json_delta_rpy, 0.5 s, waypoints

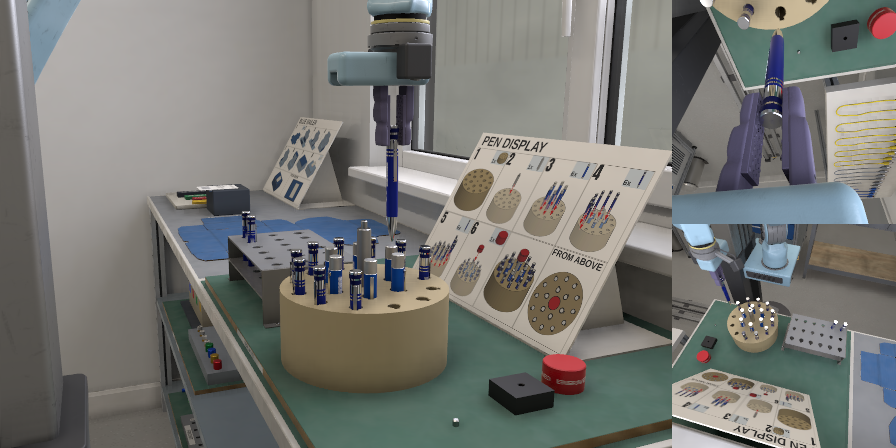R 15 -483 305, 0 0 -100, 3 -100 0, 14. Camera -627 -163 350, 92 -35 -20, -36 -93 0

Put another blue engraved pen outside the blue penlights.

{"arm": {"position": {"x": -5.0, "y": -1.3, "z": -64.1}, "rotation": {"roll": 0.1, "pitch": 0.3, "yaw": -1.3}, "grip": 0.12}}
